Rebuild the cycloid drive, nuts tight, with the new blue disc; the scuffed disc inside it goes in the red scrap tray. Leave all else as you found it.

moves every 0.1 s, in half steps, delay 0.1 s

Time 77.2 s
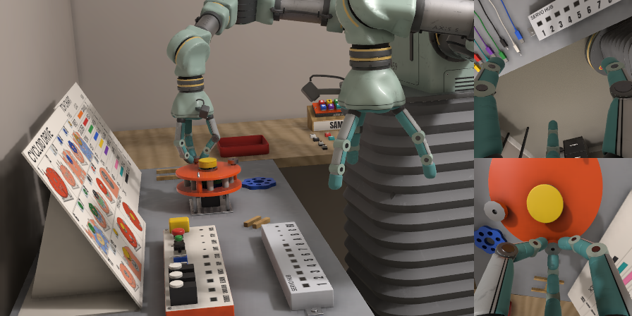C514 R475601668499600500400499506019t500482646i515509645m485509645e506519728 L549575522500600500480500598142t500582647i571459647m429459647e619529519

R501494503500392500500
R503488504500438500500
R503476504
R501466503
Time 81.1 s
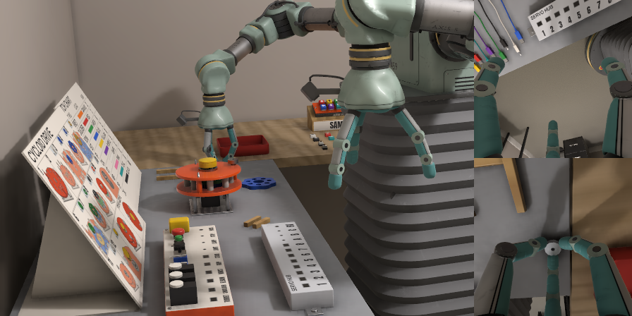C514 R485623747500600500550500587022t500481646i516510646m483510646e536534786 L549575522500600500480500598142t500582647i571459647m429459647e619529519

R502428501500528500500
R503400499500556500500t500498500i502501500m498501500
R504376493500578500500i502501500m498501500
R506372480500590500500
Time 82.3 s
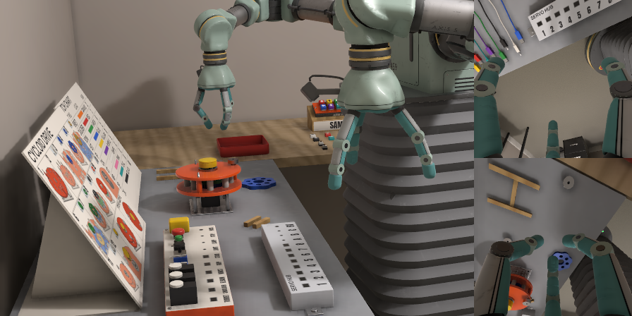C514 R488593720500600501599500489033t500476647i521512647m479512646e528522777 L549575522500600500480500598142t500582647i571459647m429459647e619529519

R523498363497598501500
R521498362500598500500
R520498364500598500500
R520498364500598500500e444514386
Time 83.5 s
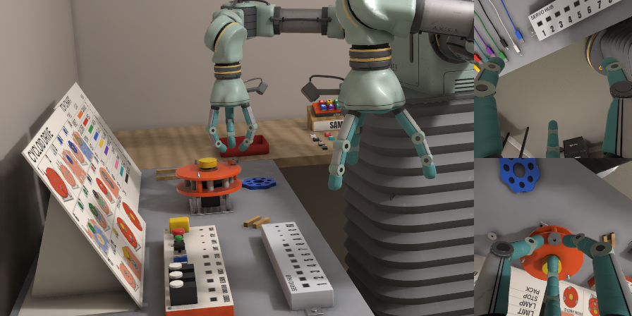C514 R496595662500600500504500400033t500476647i521512647m479512646e505530732 L549575522500600500480500598142t500582647i571459647m429459647e619529519

hold
hold
R502510501
R501522503
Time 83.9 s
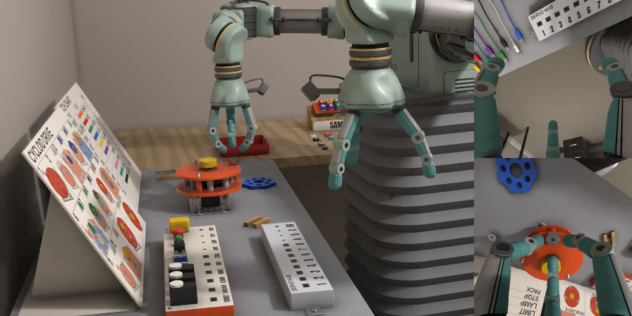C514 R496595662500600500503500400033t500476647i521512647m479512646e505530732 L549575522500600500480500598142t500582647i571459647m429459647e619529519

R501532503
R501532503
R501522503
hold
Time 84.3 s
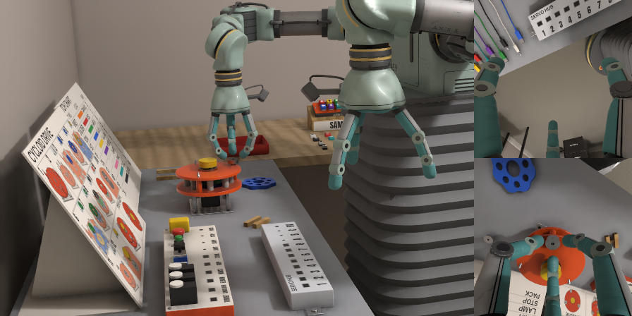C514 R496599662500600500503500400033t500476647i521512647m479512646e505533731 L549575522500600500480500598142t500582647i571459647m429459647e619529519

hold
hold
hold
R501500503t500505500i495497500m504498500
R501502503
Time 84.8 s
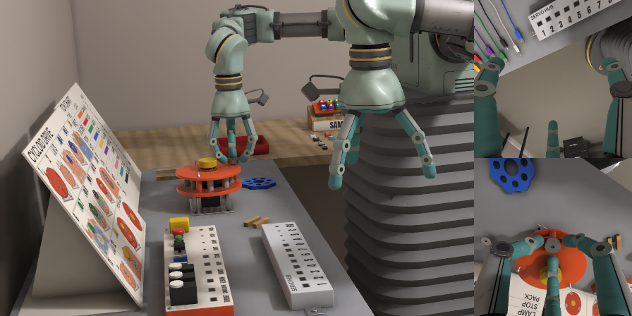C514 R496601662500600500503500400033t500476647i521512647m479512646e505534731 L549575522500600500480500598142t500582647i571459647m429459647e619529519

R501504503t500506500i495497500
R501504503500496500500t500504500i496498500m504498500
R502504501500482500500t500503499i495498498m503498499
R502502501499460502500t500508496i490494494m509495495
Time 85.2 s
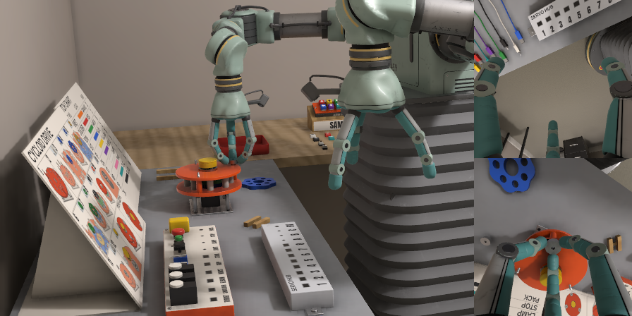C514 R496601662500600500504500400022t500481647i516509647m483510646e505535731 L549575522500600500480500598142t500582647i571459647m429459647e619529519

R502502501497424501500t500510495i487492493m511494494
R502500501498390499500t500511495i487492493m512494494
R502498501500368500500t500512494i486491492m514494493
R502498501500356500500t500513493i484490490m516493491
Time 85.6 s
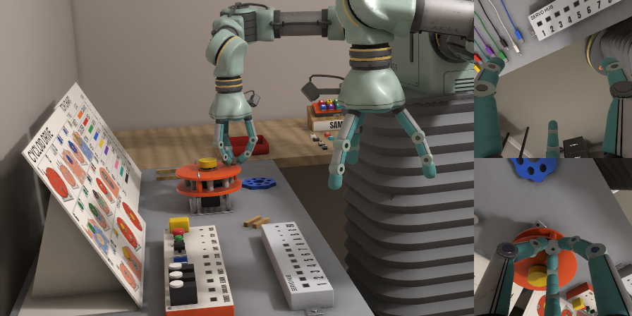C514 R496602662500600500545500411019t500482646i514509646m484508645e505533731 L549575522500600500480500598142t500582647i571459647m429459647e619529519

R502498501500352500500t500515492i482488489m518492490
R502498501500350500500
R502498501500350500500t500514493i483488489
R504498502500350500500
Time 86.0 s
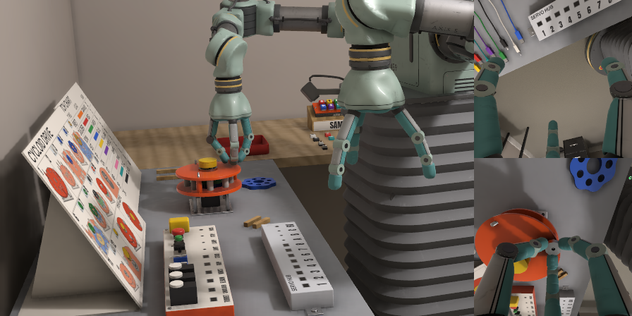C514 R496602662500600500596500471018t500483646i514509646m485508645e505528730 L549575522500600500480500598142t500582647i571459647m429459647e619529519

R504498502500350500500
R504498502500350500500
R503498504500350500500
R503498504500350500500
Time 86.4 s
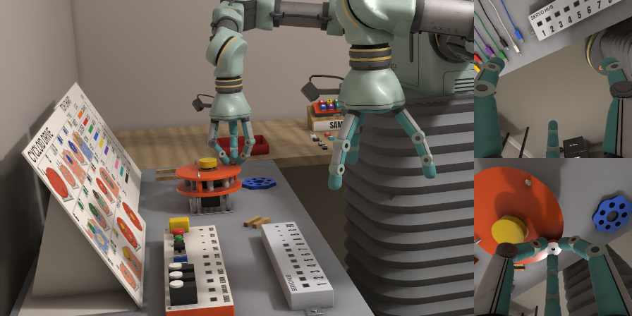C514 R496602662500600501586500551018t500483646i515509646m485508645e505524729 L549575522500600500480500598142t500582647i571459647m429459647e619529519

R503498504500350500500
R503498504500350500500
R501498503500350500500
R501498503500350500500i483487489m517493491
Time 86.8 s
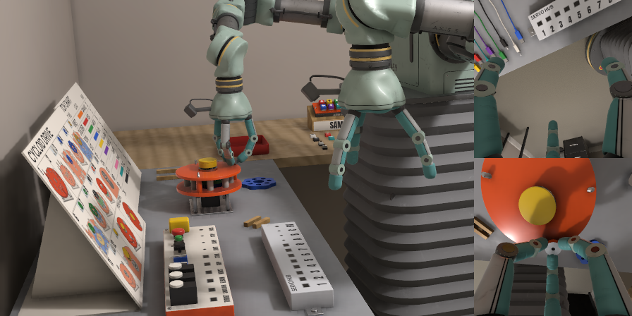C514 R496602662500600500520500598018t500483646i515509646m485508645e506520728 L549575522500600500480500598142t500582647i571459647m429459647e619529519

R501498503500350500500
R501498503500352500500
R501498503500350500500
R501498503501350498500
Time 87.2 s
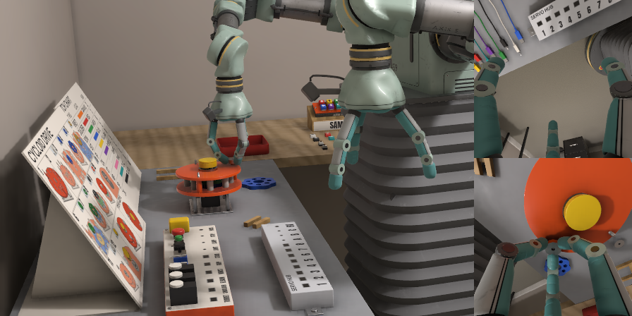C514 R496602662499600500442500581018t500483646i515508646m485509645e506517727 L549575522500600500480500598142t500582647i571459647m429459647e619529519

R501498503500350500500
R501498503500350500500i481490489
R501498503500350500500
R501498503500350500500
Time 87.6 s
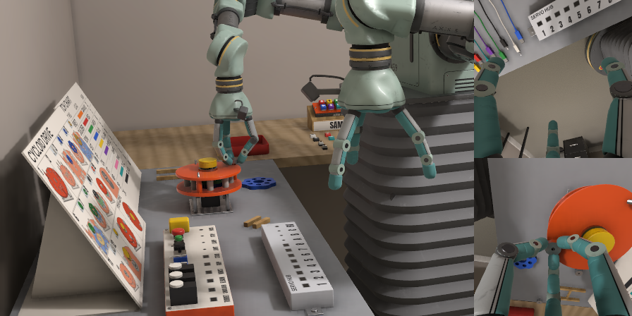C514 R496602662500600500401500512018t500483646i516506646m486510645e507514726 L549575522500600500480500598142t500582647i571459647m429459647e619529519

R501498503500350500500
R501498503500358500500
R501498503500396500500i481491489m515490491
R501498503500440500500
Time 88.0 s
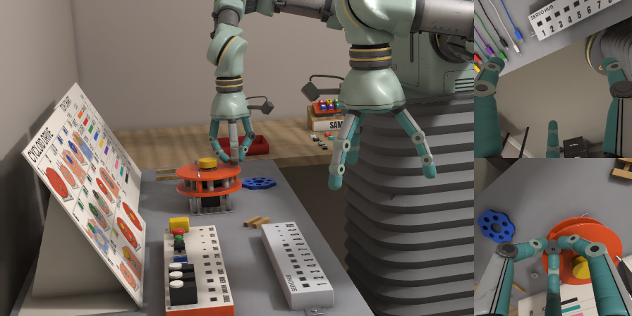C514 R496602662500600500422500437018t500483646i515507646m486510645e507512725 L549575522500600500480500598142t500582647i571459647m429459647e619529519

Rt500512494i483493491m513491493
Rt500510496i487495494m510493495
hold
Rt500511495i485493492m513492493
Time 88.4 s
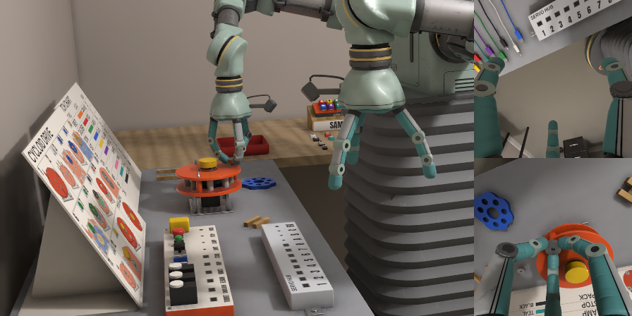C514 R496602662500600500435500424019t500483646i515508646m485509645e507512725 L549575522500600500480500598142t500582647i571459647m429459647e619529519

Rt500513493i483491490m515491491
R501496503t500507497i491495496m508496496
R502490501t500499500i500500501m500500501
R502488501500526500500t500498500i501501500m498501500
R502490501500574500500t500497500i502501500m497501500
R501492503500618500500t500497500i503502499m497502499e498502499
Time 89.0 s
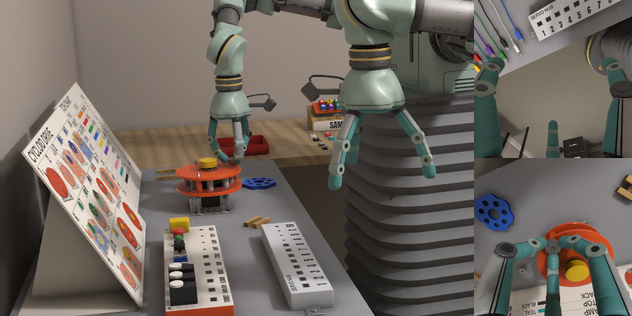C514 R496601662500600500430500429022t500481646i517509647m484510646e507512725 L549575522500600500480500598142t500582647i571459647m429459647e619529519

R501496503500644500500m498501500
R503498504500654500500t500498500i503502500m498501500
R504498502500658500500t500498500i502502500m498501501
R504498502499660502500
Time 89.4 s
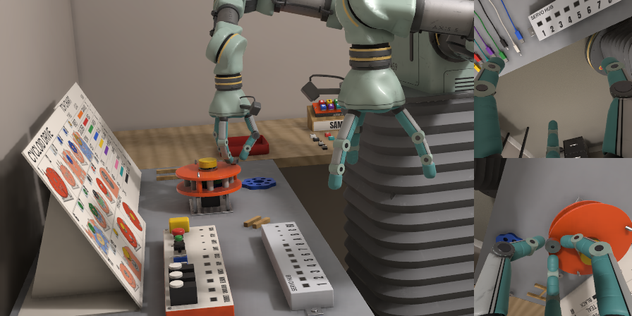C514 R496600662500600500400500498028t500478646i520510646m481511645e507512725 L549575522500600500480500598142t500582647i571459647m429459647e619529519

R502498501499660502500
R501498503500662500500
R501498503500660500500m499501500
R501498503500660500500
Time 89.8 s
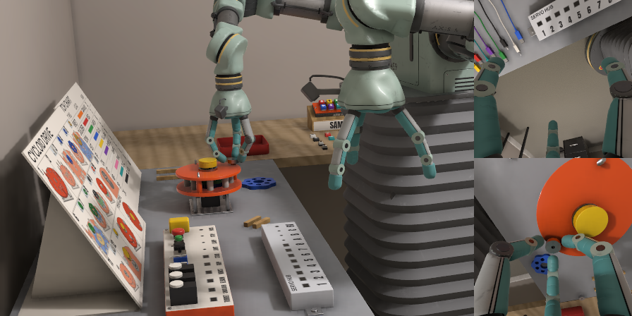C514 R496601662500600500435500576031t500476646i520511646m480511646e506514726 L549575522500600500480500598142t500582647i571459647m429459647e619529519

R502498501500660500500
R501498503500660500500t500499500
R504498502500662500500
R503498504500662500500
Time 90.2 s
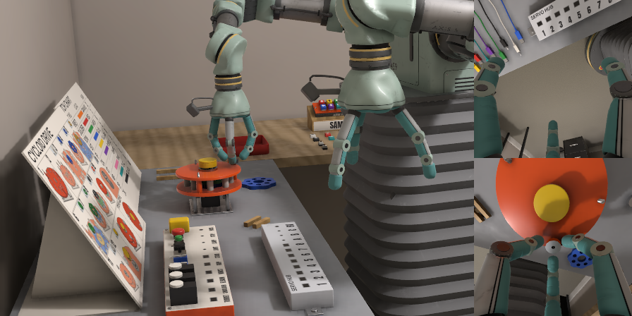C514 R496601662501600500517500598032t500476646i520512646m479512646e506518728 L549575522500600500480500598142t500582647i571459647m429459647e619529519

R504498502500660500500e497518501
R501498503502660501500
R502496501502660501500
R501498503500660500500
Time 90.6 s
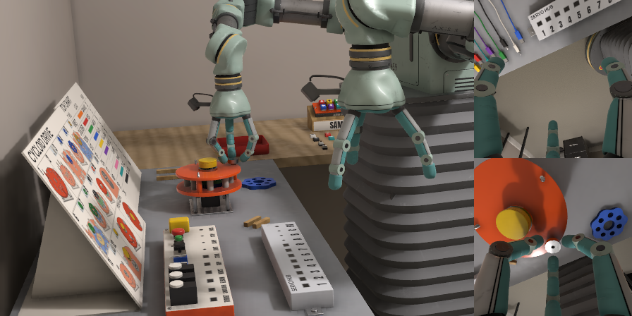C514 R496601662501600500587499549032t500475646i520512646m479512646e506521729 L549575522500600500480500598142t500582647i571459647m429459647e619529519

R501498503499660502500
R501498503500660500500
R501498503500660500500
R504498502500660500500
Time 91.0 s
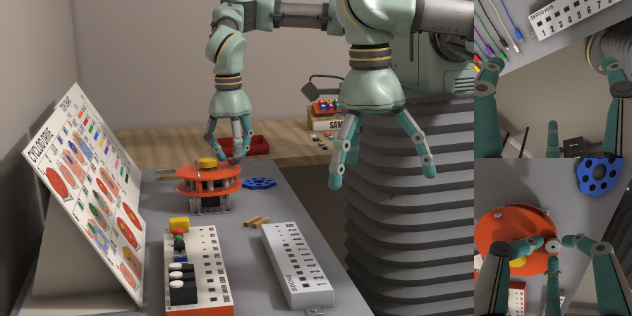C514 R496601662501600500593500463032t500475646i520512646m479512646e505525730 L549575522500600500480500598142t500582647i571459647m429459647e619529519

R504498502500660500500
R502498501500634500500
R501498503500588500500
hold
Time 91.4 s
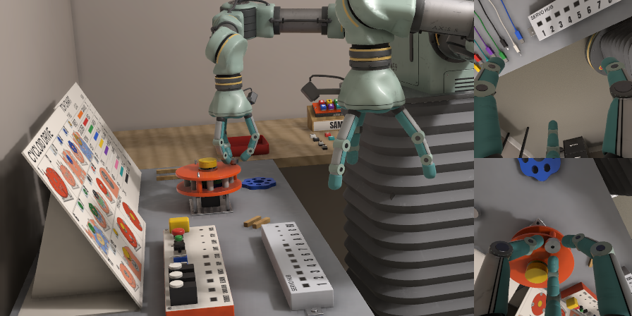C514 R496601662500600500537500407032t500475646i520512646m479512646e505530731 L549575522500600500480500598142t500582647i571459647m429459647e619529519

hold
hold
hold
R504500502t500503500i497499500m503498500
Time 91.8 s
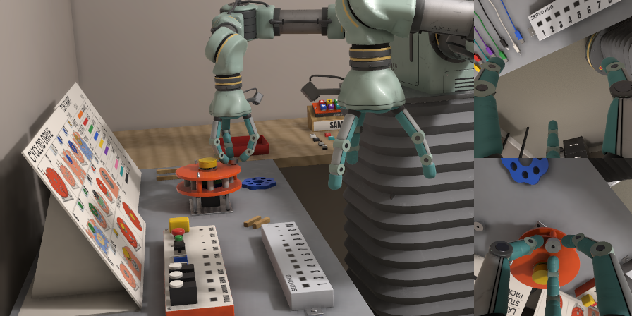C514 R496601662500600500525500403032t500475646i520512646m479512646e505531731 L549575522500600500480500598142t500582647i571459647m429459647e619529519

Rt500504500i496498500
R502502501t500504500m504498500
R501504503500496500500t500504500i497498500m504498500
R501504503500482500500t500504500i497498500m504498500
R501504503500460500500t500501499i498499499m502499499
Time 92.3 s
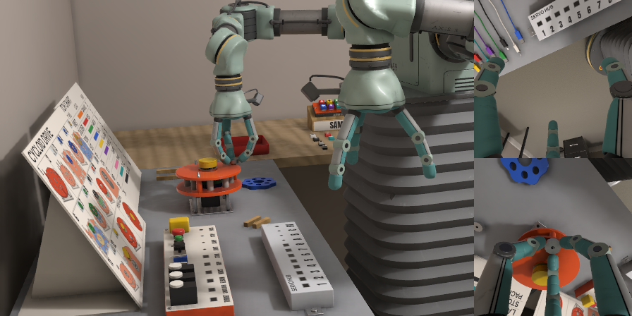C514 R496601662500600500526500403024t500480646i517510646m483510646e505532731 L549575522500600500480500598142t500582647i571459647m429459647e619529519

R502502501500422500500t500506497i491495496m508495496
R504500502500388500500t500511495i485491492m515492492
R503498504500362500500t500510496i487491493m514493493
R501498503500350500500i489491493
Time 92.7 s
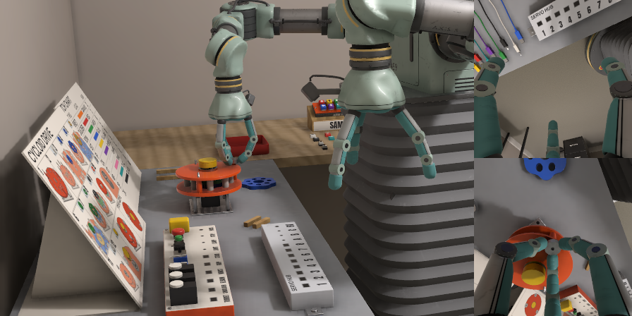C514 R496602662501600500557500418019t500482645i514509646m484508646e505530731 L549575522500600500480500598142t500582647i571459647m429459647e619529519

R501498503500346500500t500510495i488490492m515493492
R501498503500344500500t500512494i486489491m517493491
R501498503498344499500t500513493i484488489m519492489
R501498503498344499500
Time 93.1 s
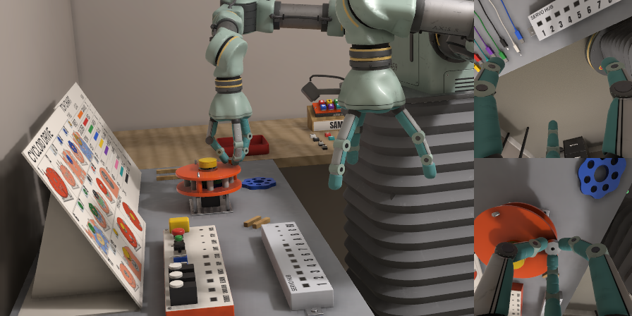C514 R496602662500600501599500487018t500483645i514509645m485508645e505525729 L549575522500600500480500598142t500582647i571459647m429459647e619529519

R501498503498344499500t500513494
R501498503499344502500i484487490
R501498503499342502500
R502498501500344500500
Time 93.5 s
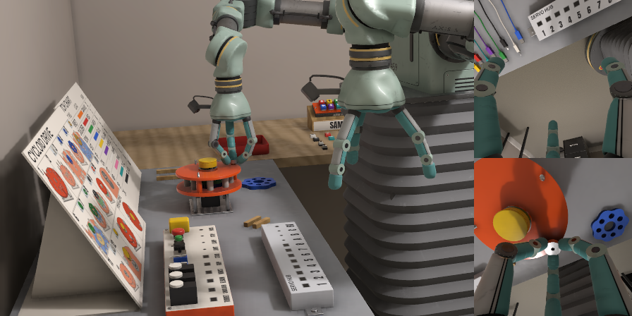C514 R496602662501600500574499567018t500483645i514509645m486509645e505521728 L549575522500600500480500598142t500582647i571459647m429459647e619529519

R502498501500344500500
R502498501500344500500
R501498503500342500500
R502496501500342500500
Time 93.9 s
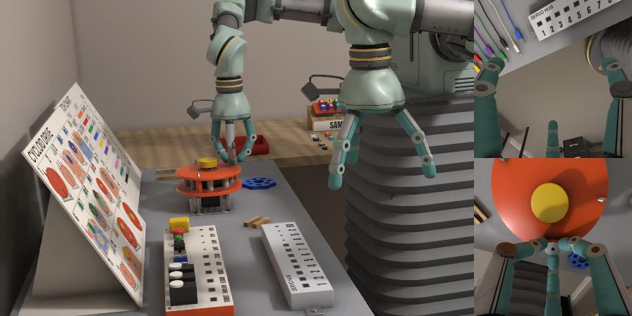C514 R496602662500600501497499600018t500483645i514509645m486509645e506518727 L549575522500600500480500598142t500582647i571459647m429459647e619529519

R502498501500344500500
R502498501500344500500m517490490
R502498501500344500500
R502498501500342500500
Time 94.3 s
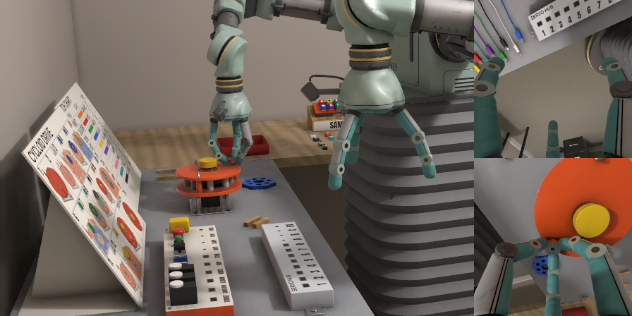C514 R496602662499600500422499563018t500483645i514509645m486509645e506515726 L549575522500600500480500598142t500582647i571459647m429459647e619529519

R502498501500342500500
R502498501501344498500
R504498502501344498500i485486489m518491490
R504498502500352500500
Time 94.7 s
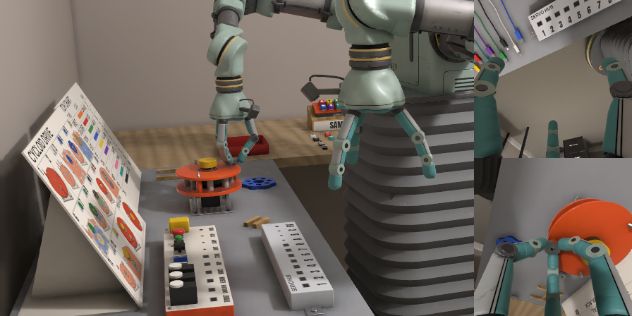C514 R496602662499600500402499481018t500483645i514509645m485508645e507513725 L549575522500600500480500598142t500582647i571459647m429459647e619529519

R504498502500392500500
R503498504500438500500
hold
hold
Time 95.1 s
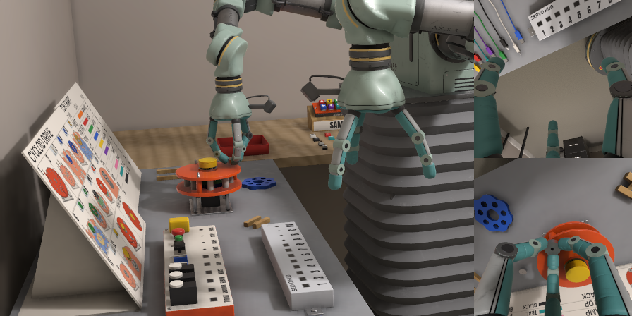C514 R496602662500600500434500425018t500483645i514509645m485509645e507511724 L549575522500600500480500598142t500582647i571459647m429459647e619529519

hold
hold
hold
R503492504t500507497i492493496m509495496
R504488502500508500500t500499500i499500500m500499500
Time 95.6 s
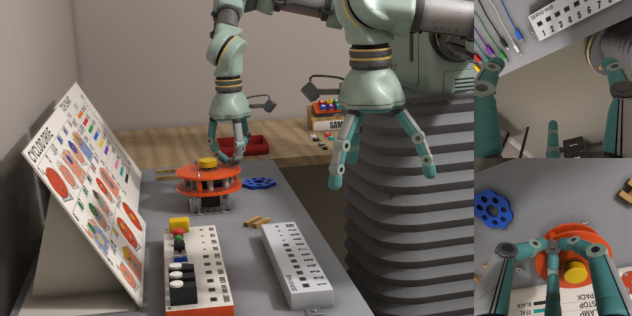C514 R496602662500600500436500423018t500483645i514509645m486509645e507511724 L549575522500600500480500598142t500582647i571459647m429459647e619529519

R504488502500548500500t500498500i501501500m499501500
R504490502500596500500t500497500i502501500m498501500e501498498
R501492503499634502500t500497500i502501499m498501499
R501496503499650502500t500498500
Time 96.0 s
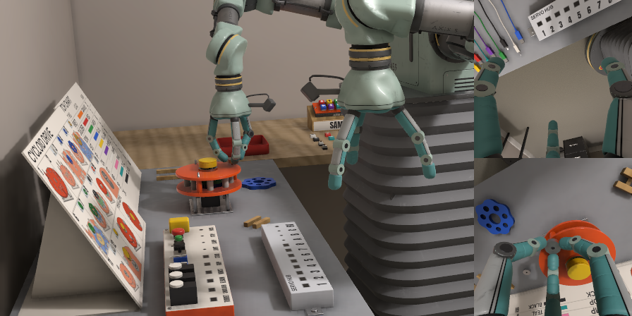C514 R496601662500600500422500438023t500480646i516510646m483510646e507511725 L549575522500600500480500598142t500582647i571459647m429459647e619529519

R501496503500656500500i502501500
R501498503500660500500t500499500i503501500m498501500
R501498503500660500500t500498501i503501501m498501501
R502498501499660502500m498501501
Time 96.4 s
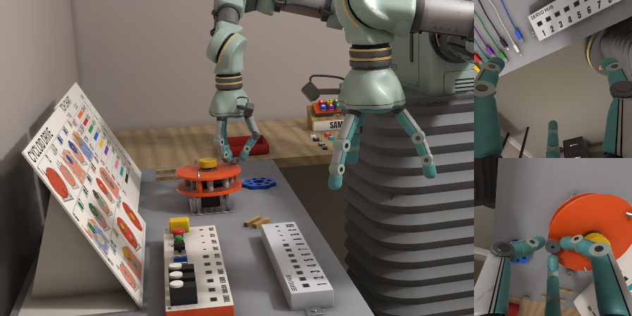C514 R496600662500600500401500517027t500478646i518511645m482511645e507512725 L549575522500600500480500598142t500582647i571459647m429459647e619529519

R502498501499660502500i502501501
R504498502499660502500t500499500
R504498502500660500500
R503498504500660500500
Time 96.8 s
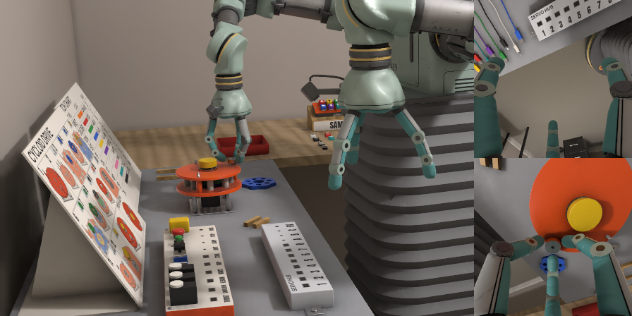C514 R496600662500600500451500587031t500476647i520512646m480511646e507514726 L549575522500600500480500598142t500582647i571459647m429459647e619529519

R501498503500660500500
R501498503500660500500
R501498503499660502500
R501498503500660500500
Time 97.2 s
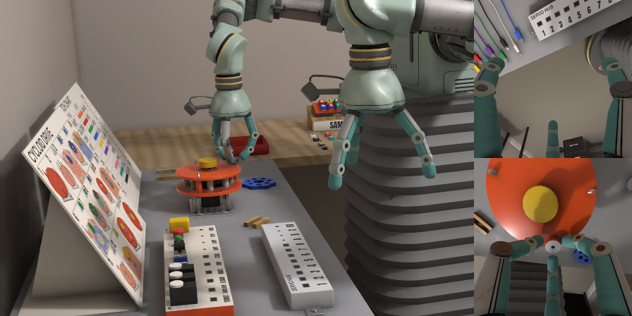C514 R496600662500600501536499593031t500476646i521512646m480511646e506518727 L549575522500600500480500598142t500582647i571459647m429459647e619529519

R502498501499660502500e496520503
R502498501500660500500
R502498501500660500500
R503498504500660500500
